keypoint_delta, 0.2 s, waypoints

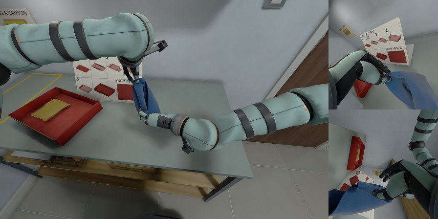R -57 327 290, -36 43 83, -90 -38 -20, 31, tips 12 18 104, 18 61 105, 3 61 106. L -111 253 391, 7 99 12, 67 4 -74, 0, tips 12 -29 106, 19 -42 105, 2 -41 106. Base. Head 8 36. Camera 1315, -2 73 68, 100 3 0

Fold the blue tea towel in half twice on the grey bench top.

R489509495517474517504499504t500500500i500501500m500500499 L499500500501500500501500500t503477491i497513494m502506496 B500500500 E498500
